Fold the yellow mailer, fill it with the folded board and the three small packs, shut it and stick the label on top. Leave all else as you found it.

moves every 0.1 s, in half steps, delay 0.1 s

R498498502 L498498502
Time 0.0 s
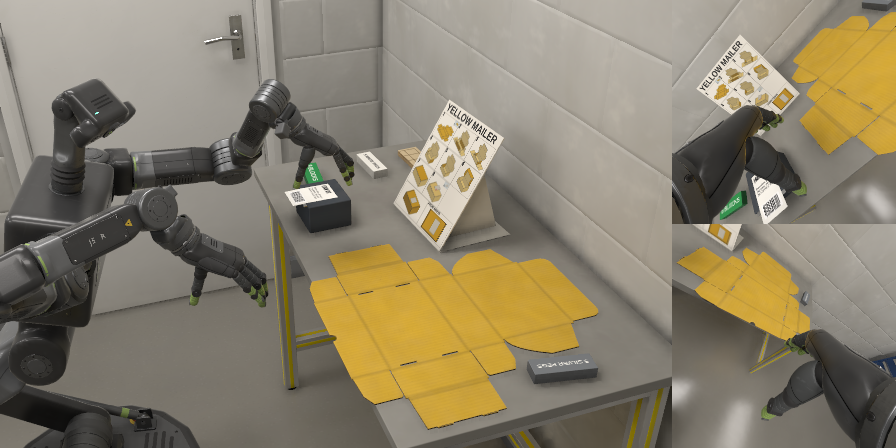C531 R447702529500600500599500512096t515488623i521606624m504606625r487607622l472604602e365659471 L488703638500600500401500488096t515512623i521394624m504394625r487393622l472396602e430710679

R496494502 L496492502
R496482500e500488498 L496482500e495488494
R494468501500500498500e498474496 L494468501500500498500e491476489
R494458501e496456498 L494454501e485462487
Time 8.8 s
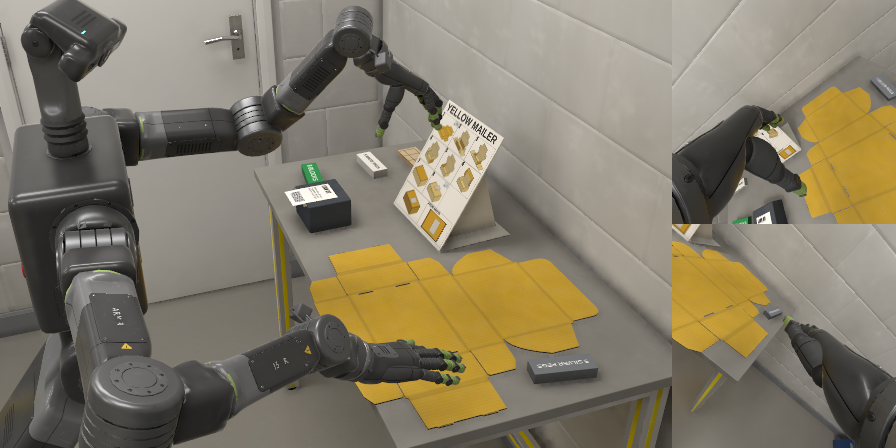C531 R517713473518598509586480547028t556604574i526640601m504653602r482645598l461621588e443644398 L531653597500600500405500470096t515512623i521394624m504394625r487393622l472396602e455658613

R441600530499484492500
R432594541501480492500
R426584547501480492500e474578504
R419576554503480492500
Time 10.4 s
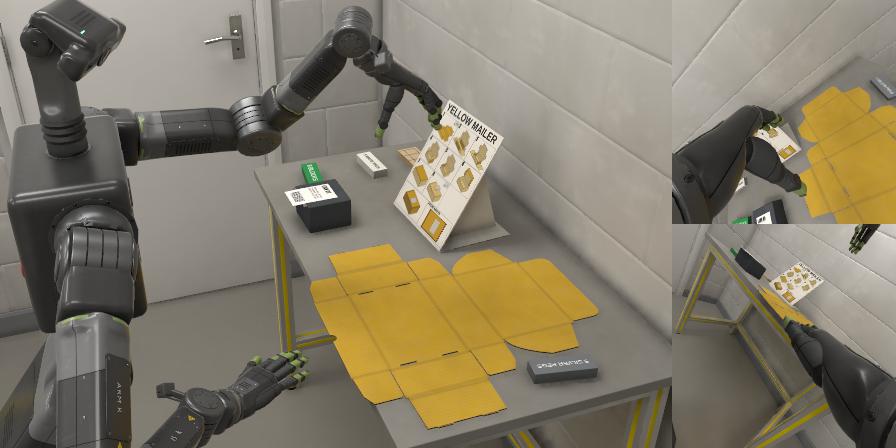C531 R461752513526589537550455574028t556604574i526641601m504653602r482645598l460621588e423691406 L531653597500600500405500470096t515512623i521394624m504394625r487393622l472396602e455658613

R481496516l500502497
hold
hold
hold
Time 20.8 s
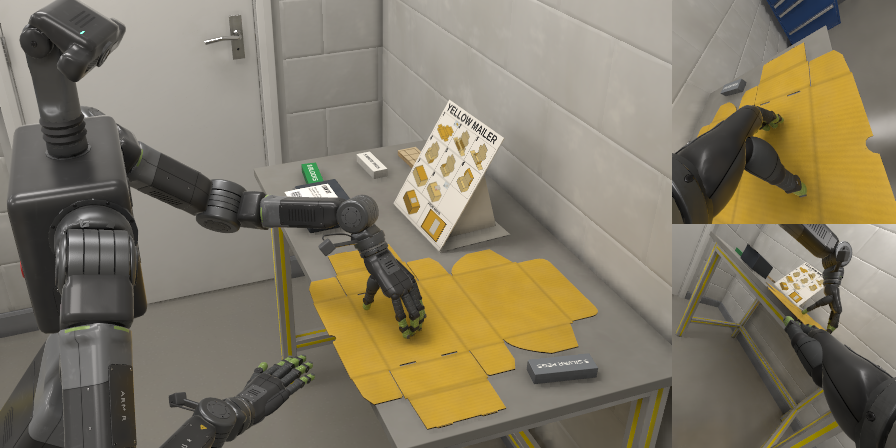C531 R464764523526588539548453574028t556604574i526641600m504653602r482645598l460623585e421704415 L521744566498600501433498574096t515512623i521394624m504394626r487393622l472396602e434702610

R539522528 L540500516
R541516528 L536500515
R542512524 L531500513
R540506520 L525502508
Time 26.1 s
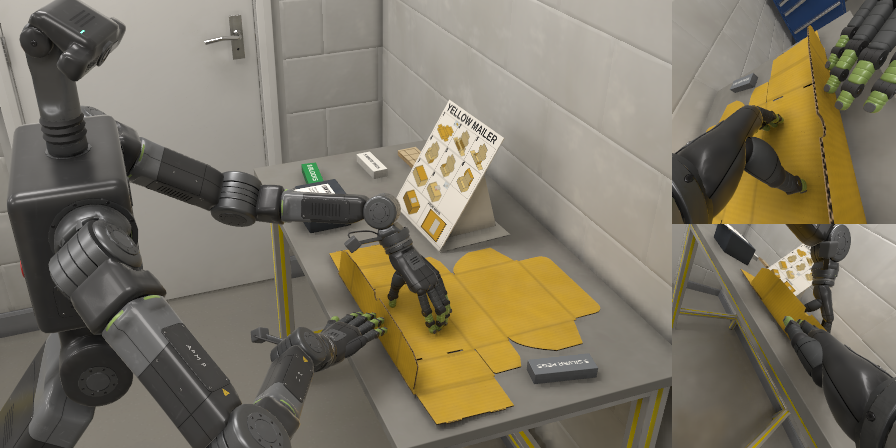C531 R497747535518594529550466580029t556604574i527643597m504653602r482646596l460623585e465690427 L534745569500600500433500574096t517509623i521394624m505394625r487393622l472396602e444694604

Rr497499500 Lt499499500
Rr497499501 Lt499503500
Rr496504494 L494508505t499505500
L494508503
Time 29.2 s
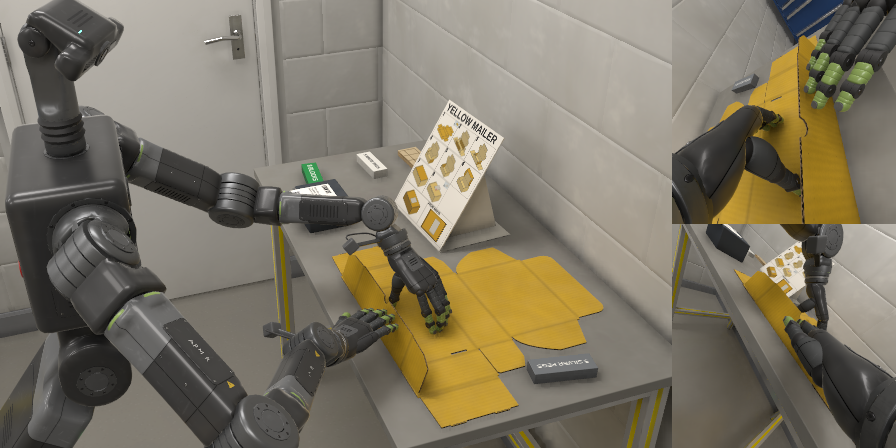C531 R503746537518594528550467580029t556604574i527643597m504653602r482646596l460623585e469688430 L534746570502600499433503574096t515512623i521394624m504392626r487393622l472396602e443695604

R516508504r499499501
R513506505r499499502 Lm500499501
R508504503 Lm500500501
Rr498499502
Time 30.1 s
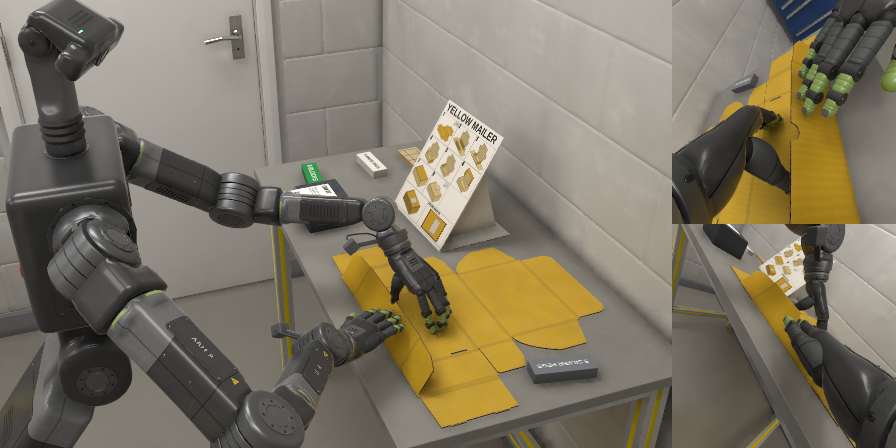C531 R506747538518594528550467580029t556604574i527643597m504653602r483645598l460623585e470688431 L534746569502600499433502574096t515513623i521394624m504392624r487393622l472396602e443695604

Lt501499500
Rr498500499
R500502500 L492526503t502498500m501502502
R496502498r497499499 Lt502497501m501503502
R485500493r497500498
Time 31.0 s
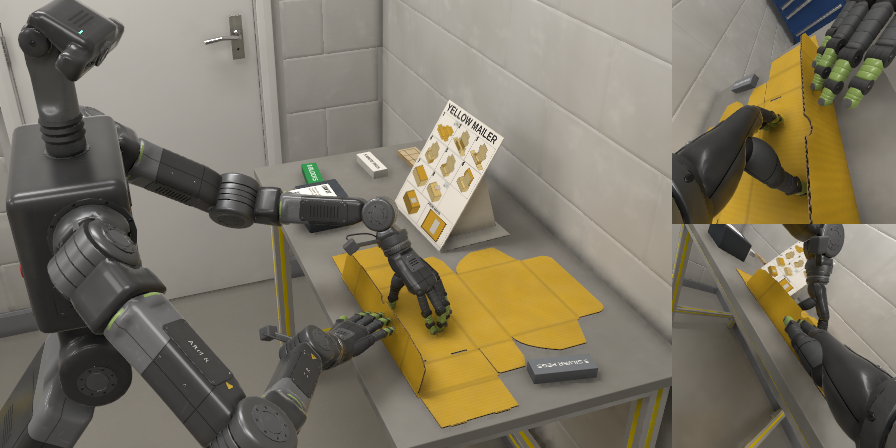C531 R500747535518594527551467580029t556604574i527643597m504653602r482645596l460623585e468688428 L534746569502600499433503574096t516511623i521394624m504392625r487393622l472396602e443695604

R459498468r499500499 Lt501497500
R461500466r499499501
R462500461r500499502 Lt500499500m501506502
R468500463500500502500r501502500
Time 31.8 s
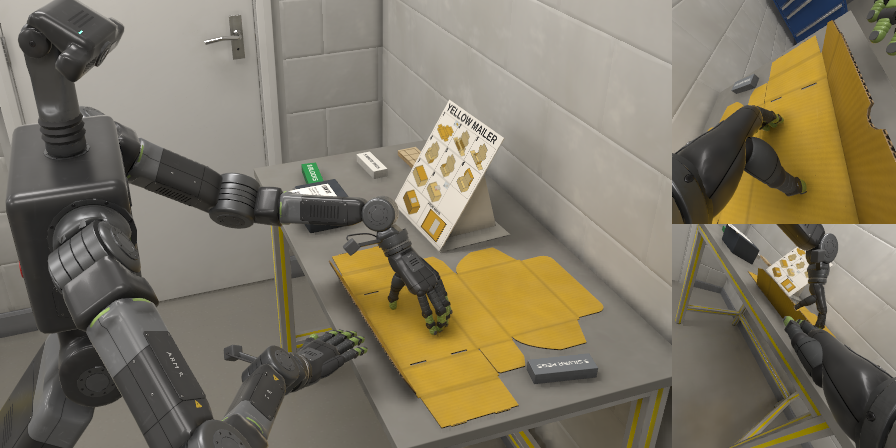C531 R487746520517595527551468579029t556604574i527643597m504653602r482645597l460623585e456684415 L534746569502600499433503574096t516510623i521394624m504393625r487393622l472396602e443695604

Lt499498500
Lm501506502
R502500502
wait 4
R504502504
hold
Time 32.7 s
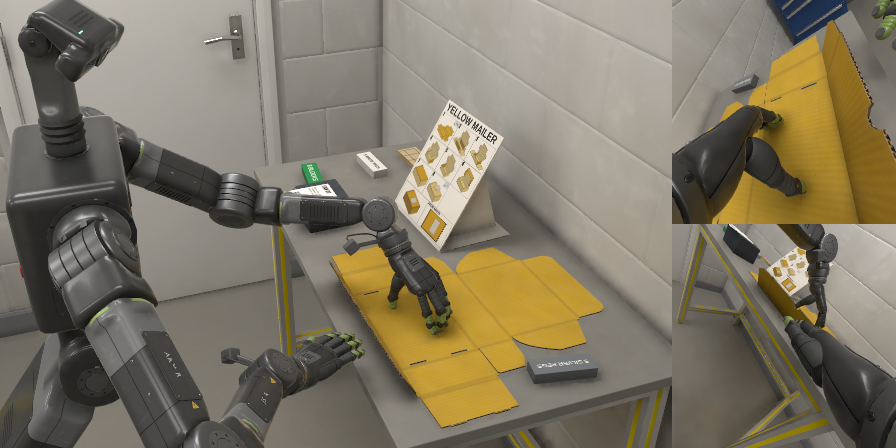C531 R486747519517595527551468580029t556604574i527643597m504653602r483645597l460623585e455683414 L534746569502600499433503574096t516509622i521394624m504393625r487393622l472396602e443695604

hold
Lm502507502
Lt499498501
hold
hold
hold
Lt498498500
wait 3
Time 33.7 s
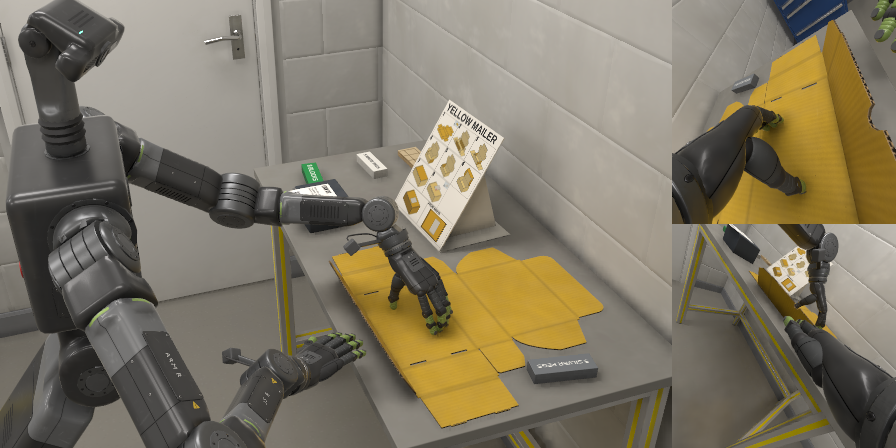C531 R486747520517595527551468580029t556604574i527643597m504653602r483645597l460623585e455684414 L534746569502600499432502574096t515509623i521394624m504393625r487393622l472396602e443695604

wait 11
Lm501507503
hold
hold
hold
hold
Lm501507502
Lt500499501
hold
hold
Lt500499500
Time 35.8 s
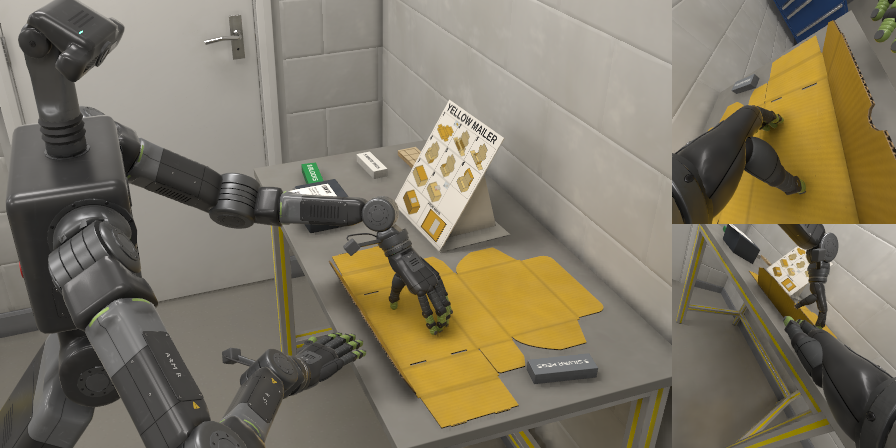C531 R486747520517595527551468580029t556604574i527643597m504653602r483645597l460623585e455684414 L534746569502600499432503574096t515509623i521394624m504394626r487393622l472396602e443695604

hold
Lt500499500
L491526507505502510500t500498500m501507501
L491526507505506510500
L493526509505510510500t500499500
L495526511505516508500
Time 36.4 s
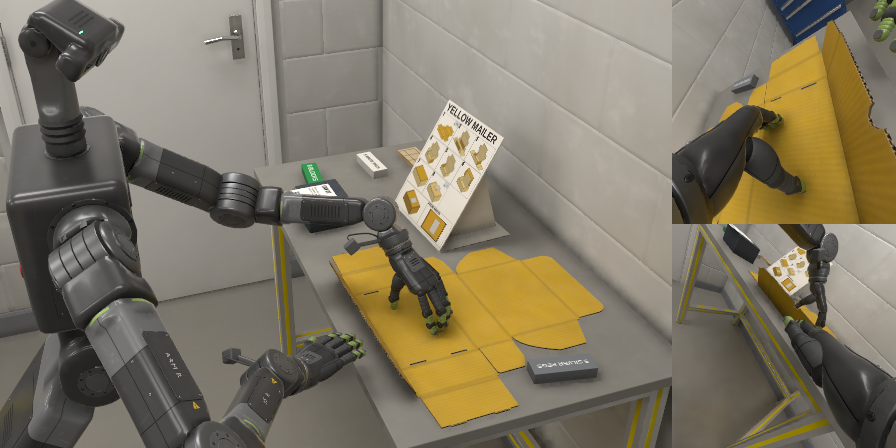C531 R486747520517595527551468580029t556604574i527643597m504653602r483645597l460623585e455684414 L534746569502600499433502575096t516509623i521394624m504393625r487393622l472396602e444695603

L497524512505520508500
L497524514507522507500m502507503
L497524514507522507500t497499500m503507503
L497524512505522508500
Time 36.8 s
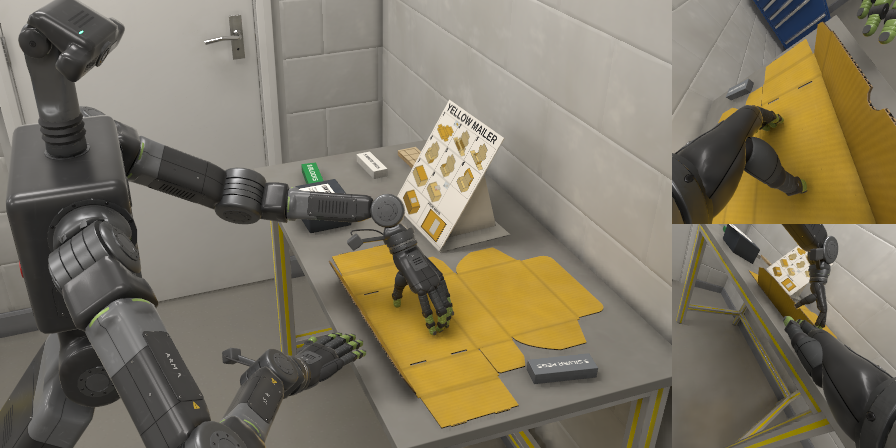C531 R486747520517595527551468580029t556604574i527643597m504653602r483645597l460623585e455684414 L536746570502600499442502582096t517509623i521394624m504393624r487393622l472396602e447691601

L497524512505520508500t498499500
L495524509507514507500
L491524507507508507500m502508503
hold
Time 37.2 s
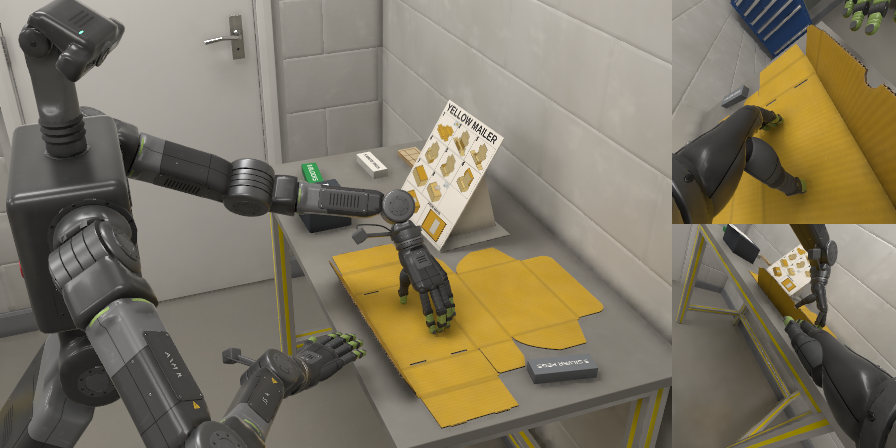C531 R486747520517595527551468580029t556604574i527643597m504653602r483645597l460623585e455684414 L537746571502600498452502588096t515509623i521394624m504393625r487393622l472396602e452684597

hold
hold
hold
R501502506 Lm501508502
R501504512 L488524505
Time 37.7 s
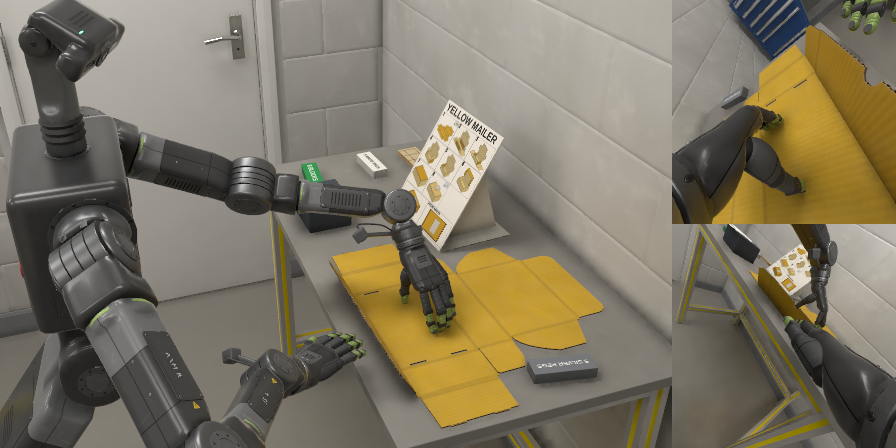C531 R486747520517595527551468580029t556604574i527643597m504653602r483645597l460623585e455684414 L537746572502600498453503588096t515508623i521394624m504393625r487393622l472396602e453683596

R502506524498502500500
R505508532498504500500 Lt500499500
R508508539500506500500
R512508541500506498500
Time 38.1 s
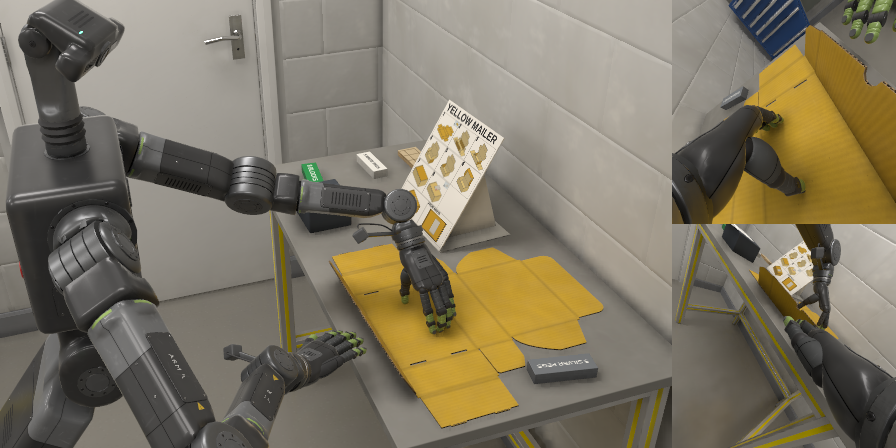C531 R487748523517595526552469579029t556604574i527643597m504653602r483645597l460623585e457687417 L537746572502600498454502589096t515508623i521394624m504394625r487393622l472396602e453682596

R516504539500506498500
R521502532500506498500
R529494525e522504522
R534486519500502500500
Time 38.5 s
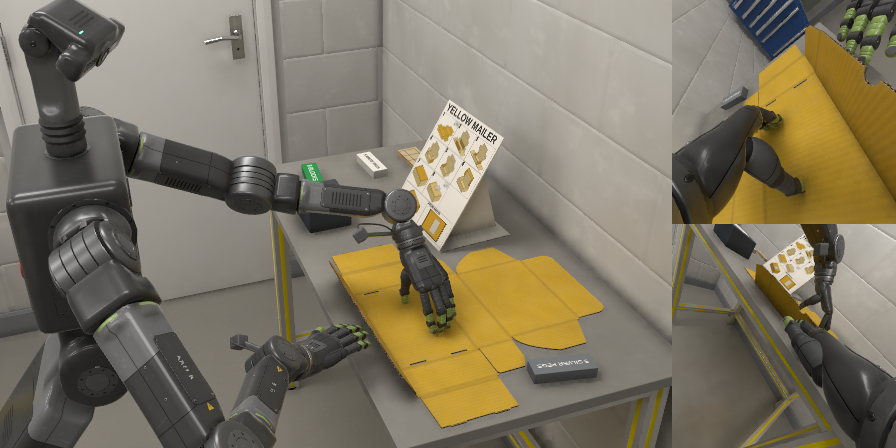C531 R489749531519595526555468577029t556604574i527643597m504653602r483645597l460623585e459693424 L537746572502600498454502589096t515508623i521394624m504394625r487393622l472396602e453682596

R538482515498500502500
R537484513494500505500
R537486513493500507500
R537488513489500509500r498501498
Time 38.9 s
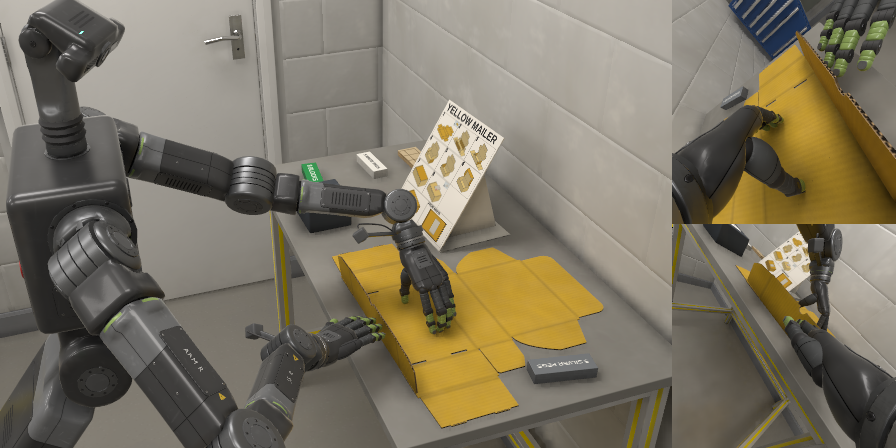C531 R496747533518595524556470577029t556604574i527643597m504653602r484644599l460623585e465691427 L537746572502600498454502589096t515509623i521394624m504394625r487393622l472396602e453683596

R537490513485500509500 Lt500499501m500507502
R537492513483500512500r497502497
R535496513483500514500
R535502511483502514500r497503497 L487524507507502507500t501500500
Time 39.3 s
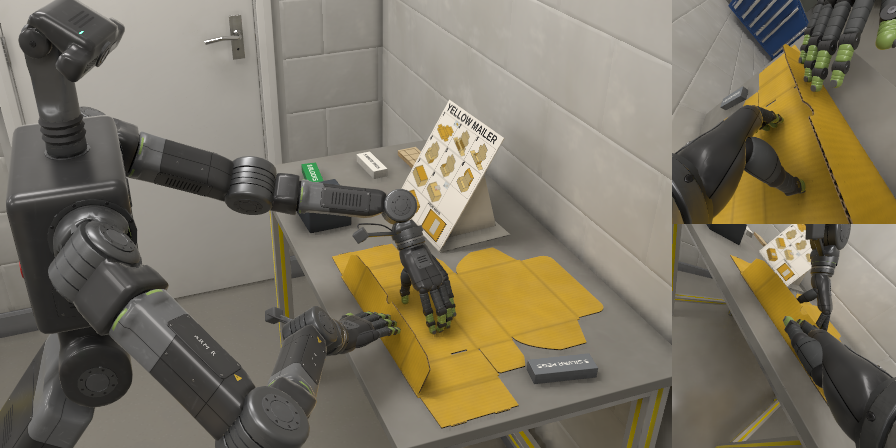C531 R503745535512598516558480579029t556604574i527643597m504653602r484643599l460623585e473686433 L537746571502600498454502589096t515508623i521394624m504394625r487393622l472396602e453683596

R529506509483502512500 Lt501500500
R525506508485500509500
R517506506489500509500r497501499 L488524505
R515508505 Lt501500500m502508502
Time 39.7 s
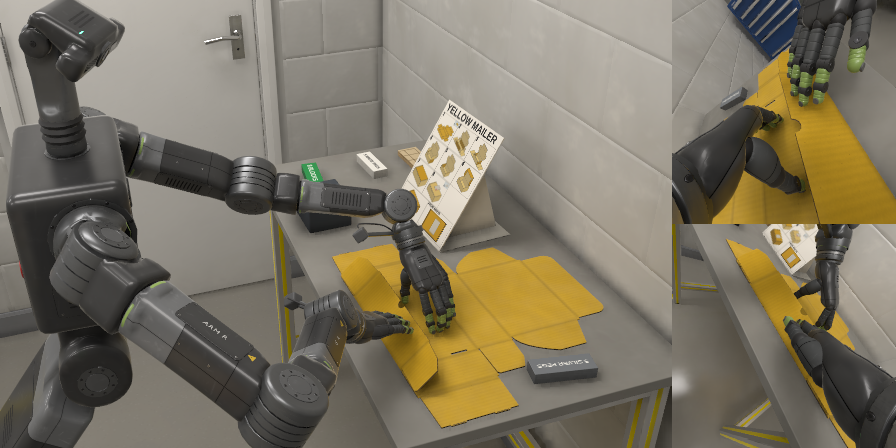C531 R508745536506600506559492581030t556604574i527643597m506653602r483646597l460623585e479682439 L537746572502600499454502589096t515508623i521394624m503393625r487393622l472396602e453682596

R510510503495502507500m498500501r496500500
Rr496500499
Rm497499501r496499500 Lt501500500m503507503
Rm497497503
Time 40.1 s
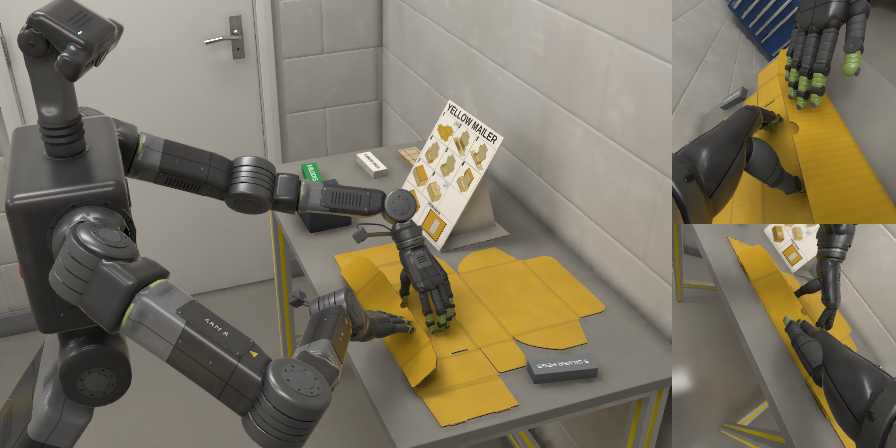C531 R509745537504600505558493581030t556604574i527643597m506654602r483646596l460623585e480681440 L537746572502600499454502589096t515508623i521394624m503394625r487393622l472396602e453682595

Rm496498502
Rm496500499r496499501 L488524505t501500500m503507502
Rm496500499r496499501
Lm504507502
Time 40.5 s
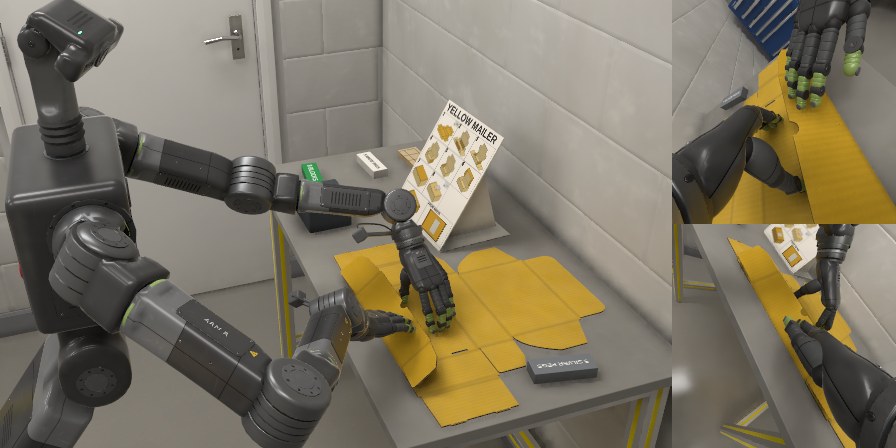C531 R509745537505600505558493581030t556604574i527643597m505653602r483645596l460623585e480681440 L537746572502600498454502589096t516508623i521394624m503394626r487393622l472396602e453682596

Rm496499501
Rm496500500r496499502
Rm496500501r496500501
Rm496499502r496499502
Rm496499501r496498502
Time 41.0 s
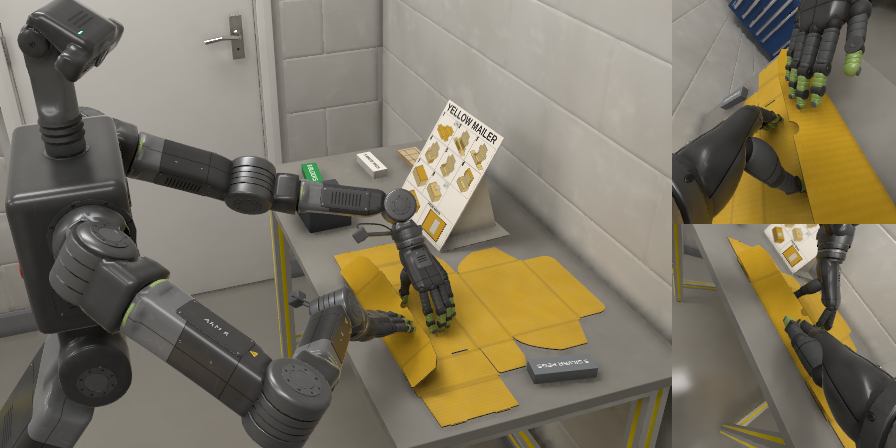C531 R509745537505600505558493581030t556604574i527643597m505654601r482646597l460623585e480681440 L537746572502600498454502589096t516508623i521394624m504394626r487393622l472396602e453682596

Rm496500500r497496504
R506508497m496499500r497497503
R501506494r497498501 Lm503507501
R495502488495502507500r497499501
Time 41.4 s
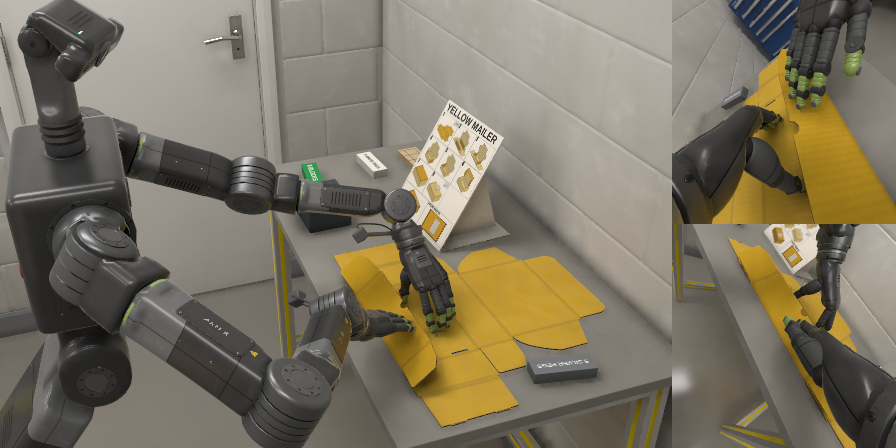C531 R509745537505600505558493581030t556604574i527643597m504653602r482645597l460623585e480681440 L537746572502600498454502589096t516508623i521394624m504393626r487393622l472396602e453682596

R488498481498502504500m497499502 Lt499500500
R477496474500500502500m497499501e489488471
R469496467504496502500m499499502r498498502
R464498461506492499500m502500500r499497502
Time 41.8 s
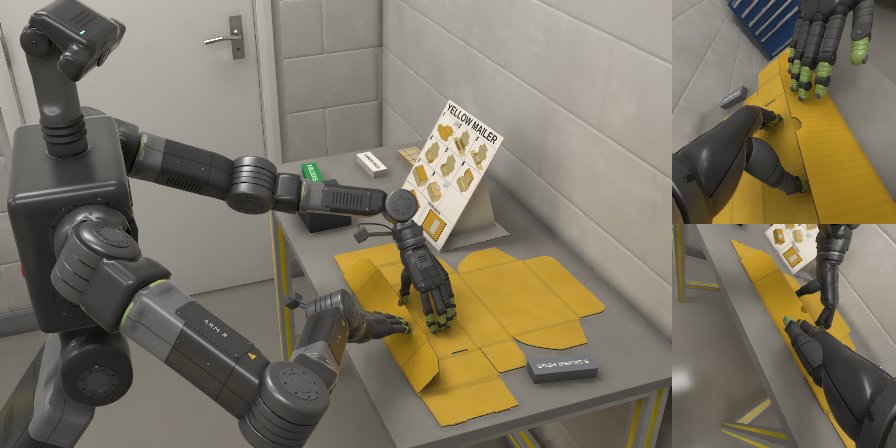C531 R507744534505600506557493582029t556604574i527643597m501653602r481646596l460623585e478680436 L538746572501600499454502589096t517509623i521394624m505394624r487393622l472396602e453682596

R462502457508490497500m503500500r499498502 Lm502507503
R466500455508490497500 Lt498499500
R472494454506490497500r500499501
R477490452504490498500r501500500
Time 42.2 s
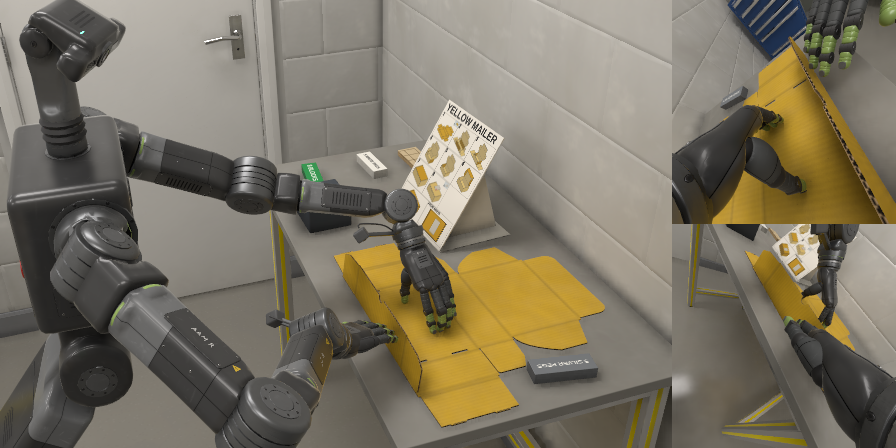C531 R500744526506599511552487584029t556604574i527643597m504653602r480644599l460623585e472678426 L538746572502600499454502589096t516509623i521394624m505394625r487393622l472396602e453682596

R481486450502488500500m501500500r502501499
R487486449502490500500r502502498
R492486457502492500500
R497490466502494500500
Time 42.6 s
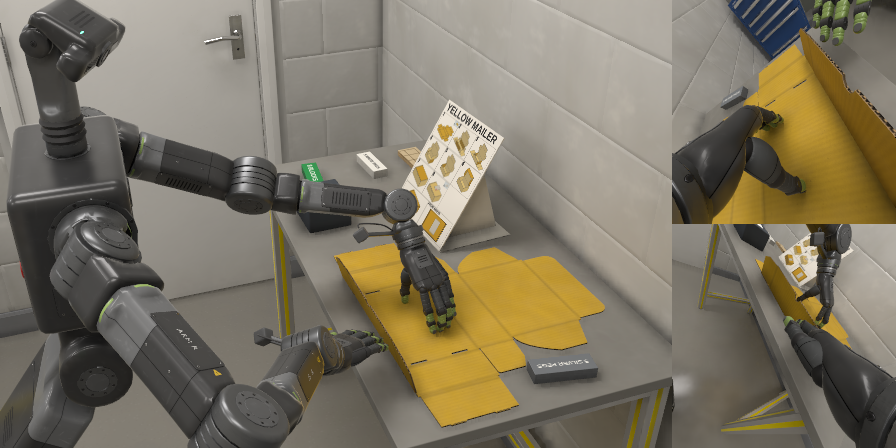C531 R496741516507599514545484588029t556604574i527643597m504653602r482644598l460623585e466671416 L538746572502600498454502589096t516509623i521394624m505394625r487393622l472396602e453682596

R498492478
R501494490500498500500
R500498498
Lm501507503
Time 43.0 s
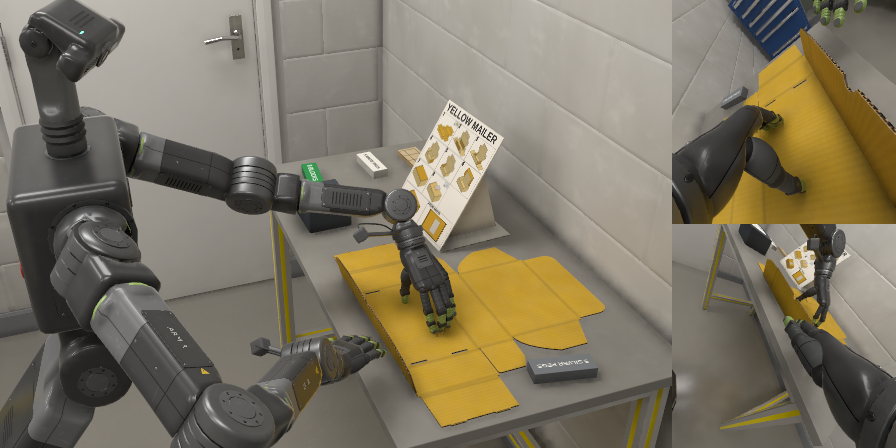C531 R495740510507599516543483589029t556604574i527643597m505653602r482645597l460623585e463667412 L538746572502600498454502589096t516509623i521394624m504394625r487393622l472396602e453682596

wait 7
Lm501506502
hold
hold
hold
Lt500499500
Lm502506501
Lt501500500
hold
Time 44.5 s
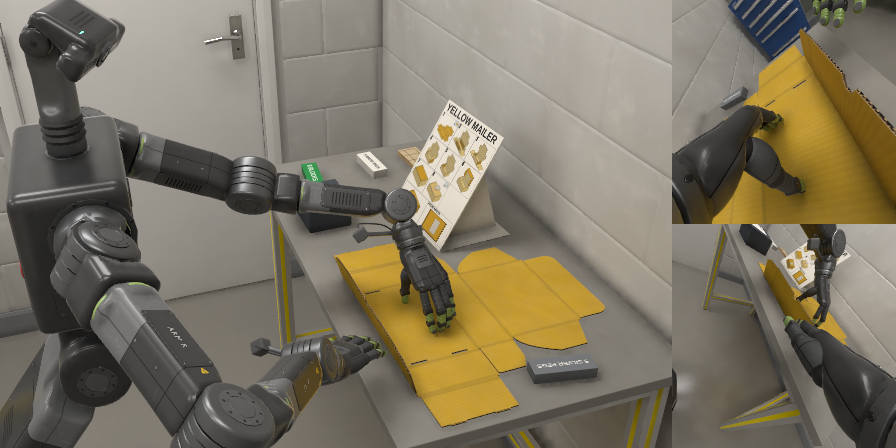C531 R495740510507599515542483589029t556604574i527643597m505653602r482645597l460623585e463667412 L537746572502600498454502589096t515508623i521394624m504394625r487393622l472396602e453682596

hold
hold
hold
hold
Lm501506503
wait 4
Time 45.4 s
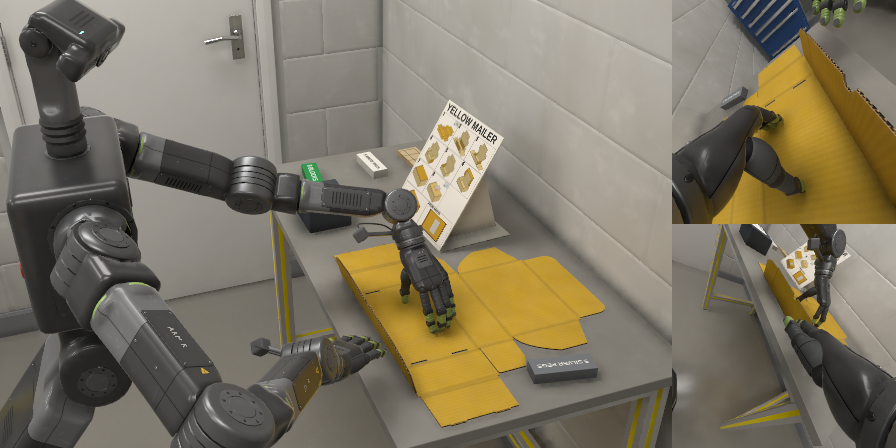C531 R495740510507599515542483589029t556604574i527643597m505653602r482645597l460623585e463667412 L537746572502600498454502589096t515508623i521394624m504394625r487393622l472396602e453682596

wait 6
Rt509494503i499496504m500499501
Rt522470518i497486514m500489510r501495505l500499501
Rt515441537i496478520m499475518r502485514l503496505
Rt483418544i495470520m499466517r504477517l507490511 Lt501500500
Rt445416531m500471512r504473516l509488512
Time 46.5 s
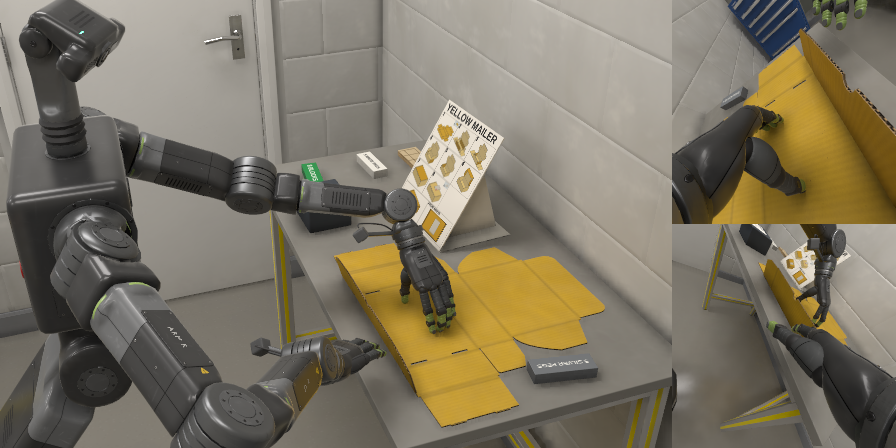C531 R495740510507599515542483589045t576575593i524630611m504640613r483638604l461621587e463667412 L537746572502600498454502589096t515508623i521394624m504394625r487393622l472396602e453682596

Rt449447514i498486507m500481506r502484508l508487511
Rt470470499m500489503r501487506l504492506
Rt489487497m500494500l502495504
Rt492494498
